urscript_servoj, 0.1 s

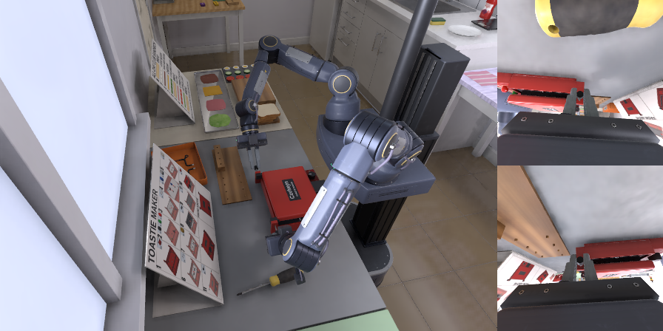R joints 33 66 54 101 138 -35 -57, 471 4 879, 0 71 -71, -100 0 0, 12. L joints 20 46 -23 81 37 77 36, 469 327 881, 0 -71 -71, 100 1 0, 12. Torso joints 525. Base. Camera 661 840 1691, -14 -71 -69, -98 20 -1
servoj([0.5685, 1.1497, 0.9367, 1.7645, 2.4171, -0.6099, -0.9918]) # right
rq_move(226) # right
servoj([0.3541, 0.8110, -0.4022, 1.4055, 0.6460, 1.3353, 0.6224]) # left
rq_move(227) # left
set_torso([0.525])
set_base([0.000, 0.000, 0.0000])

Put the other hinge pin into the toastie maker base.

servoj([0.5610, 1.1504, 0.9346, 1.7633, 2.4160, -0.6065, -0.9861]) # right
rq_move(254) # right
servoj([0.3523, 0.8119, -0.4012, 1.4001, 0.6469, 1.3384, 0.6272]) # left
rq_move(255) # left
set_base([0.000, 0.000, 0.0005])
